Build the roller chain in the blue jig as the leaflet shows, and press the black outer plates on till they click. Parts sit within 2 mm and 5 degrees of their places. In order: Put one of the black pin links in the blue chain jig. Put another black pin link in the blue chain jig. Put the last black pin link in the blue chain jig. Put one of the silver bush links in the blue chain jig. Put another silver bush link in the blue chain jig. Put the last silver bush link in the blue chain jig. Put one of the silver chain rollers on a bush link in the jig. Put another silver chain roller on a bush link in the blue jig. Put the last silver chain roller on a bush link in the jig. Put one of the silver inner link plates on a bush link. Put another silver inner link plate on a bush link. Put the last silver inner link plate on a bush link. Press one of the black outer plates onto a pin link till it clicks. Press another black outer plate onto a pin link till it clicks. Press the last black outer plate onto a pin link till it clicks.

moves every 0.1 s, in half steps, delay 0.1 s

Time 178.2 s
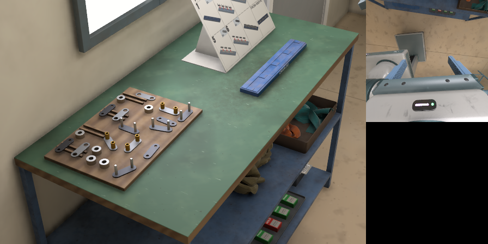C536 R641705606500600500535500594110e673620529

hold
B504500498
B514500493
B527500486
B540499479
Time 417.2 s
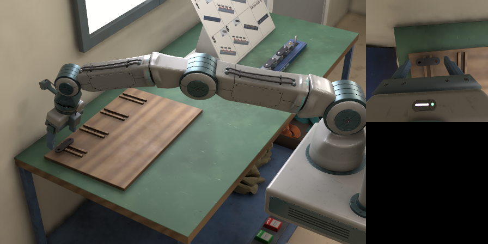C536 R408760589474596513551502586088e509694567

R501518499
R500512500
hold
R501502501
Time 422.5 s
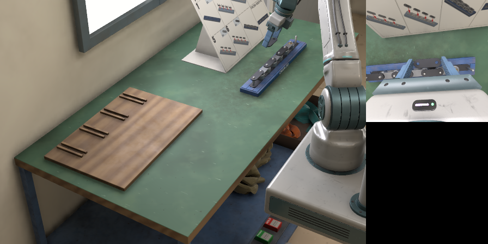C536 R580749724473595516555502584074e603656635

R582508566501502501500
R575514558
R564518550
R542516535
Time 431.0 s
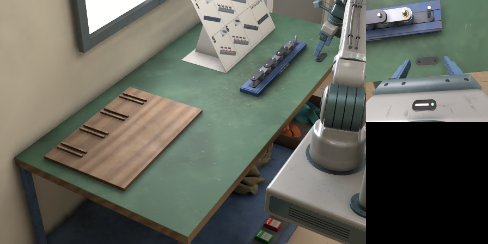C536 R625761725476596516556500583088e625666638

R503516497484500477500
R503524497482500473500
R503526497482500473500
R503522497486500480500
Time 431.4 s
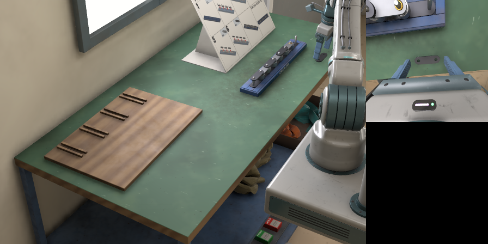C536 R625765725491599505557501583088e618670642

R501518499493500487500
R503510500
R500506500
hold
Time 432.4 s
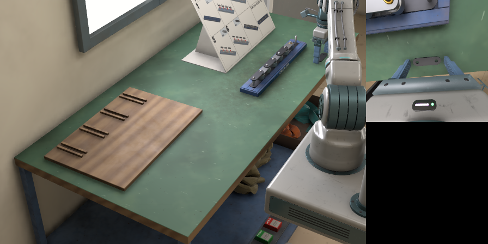C536 R626769725499600500557500582088e613675645

hold
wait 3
R500494500
R499484499
R494464503
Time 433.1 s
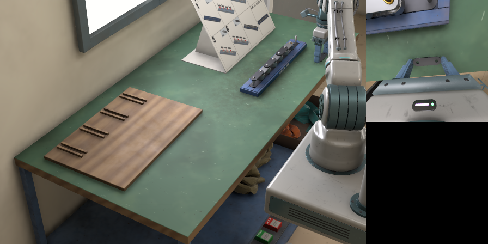C536 R626768725499600500557500582074e613674645

R484450507
R466442519
R446444530
R427460539500498500500
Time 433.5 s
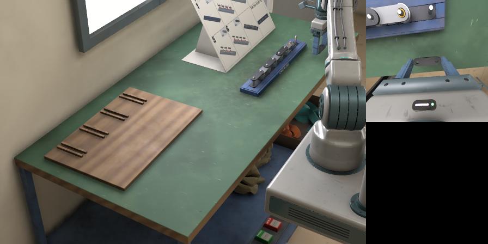C536 R621757727499600500557500582074e609672644

R420478543
R423490541500498500500
R434498535
R456500523500498500500
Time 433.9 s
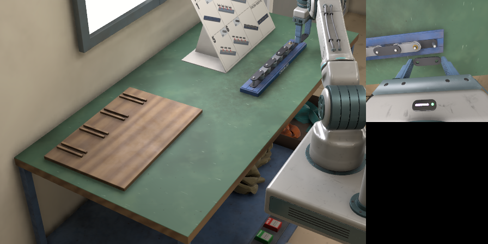C536 R607753735499600500556500583074e603680648

R476500512
R491498505
hold
hold
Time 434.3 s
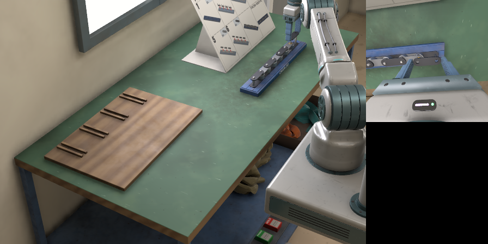C536 R600753738499600500555500583074e600689650

hold
hold
R500500500
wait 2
R501502499
R503506500501502501500
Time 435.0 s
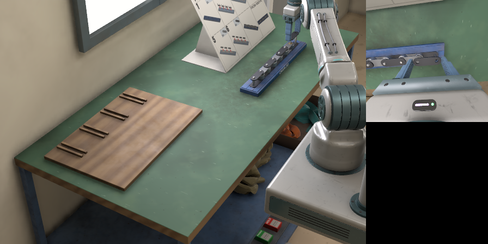C536 R600753738499600500555501583074e600689650

R503508500
R501506499
R500506500
R500506500
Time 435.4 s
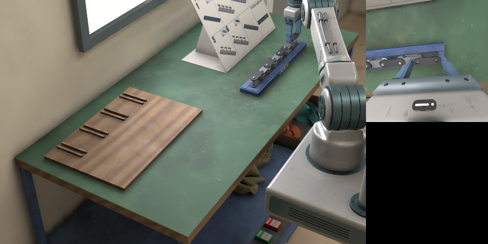C536 R601754738499600500556500583074e601688650

R500506500
R500504500
R500506500
R500510500
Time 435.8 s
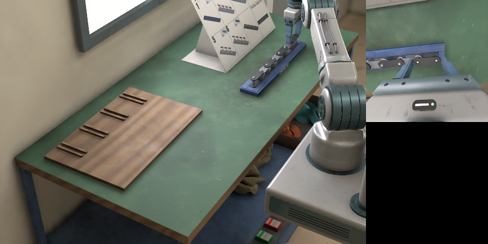C536 R601755738499600500556501583074e601689650

R500508500
hold
R500502500
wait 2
R499504501
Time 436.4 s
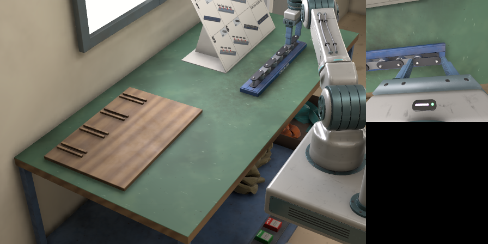C536 R601757738499600500556500583074e601689650

R499506501
R500508500
R500510500
R499512501
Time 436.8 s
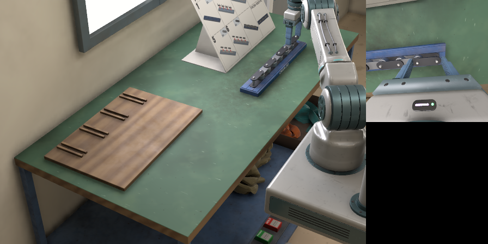C536 R601757738498600500556501583074e601689651

R499514501
hold
hold
R500510500
R500508500
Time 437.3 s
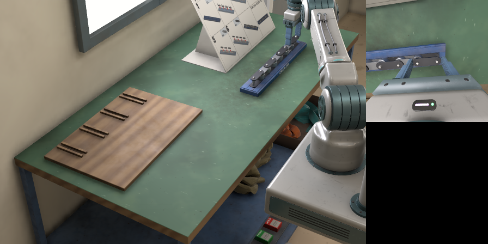C536 R601757738499600501556500583074e601689651

R500504500
R500502500
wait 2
R500502500500500500514
R500502500500500500512
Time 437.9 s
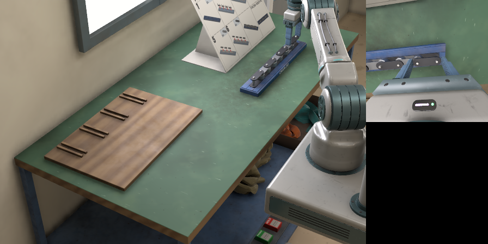C536 R601757738499600501556500583084e601688650

hold
hold
R499498501
R499492501
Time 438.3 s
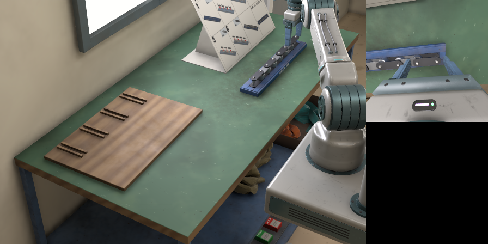C536 R601757738499600500556501583086e601689650

R500478500
R500462500
R500448497
R500438489
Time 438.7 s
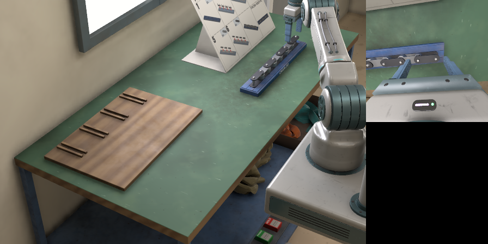C536 R601752738499600500556500583086e601687650

R502430479
R501430466
R501438460
R501448458
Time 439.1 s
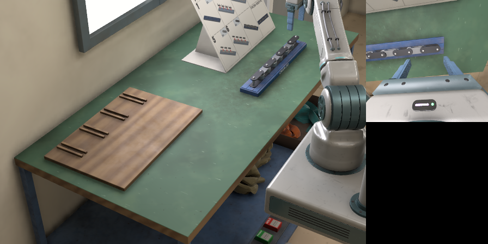C536 R601736732499600501556500583086e601670644

R501462463
R501474475
R500486483
hold
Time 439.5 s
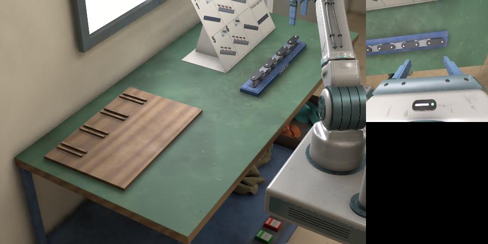C536 R601730726499600501556500583086e600661638

hold
hold
hold
hold
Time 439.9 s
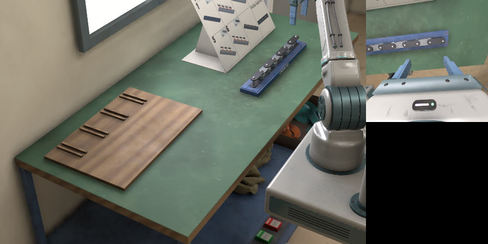C536 R601730726499600501555500583086e600661638

hold
hold
hold
hold
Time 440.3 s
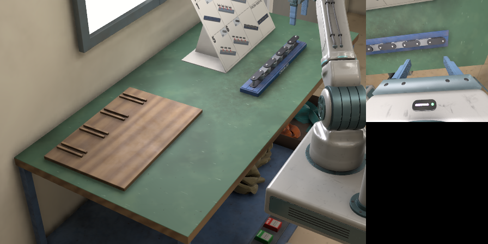C536 R601730726499600501555500583086e600661638

done
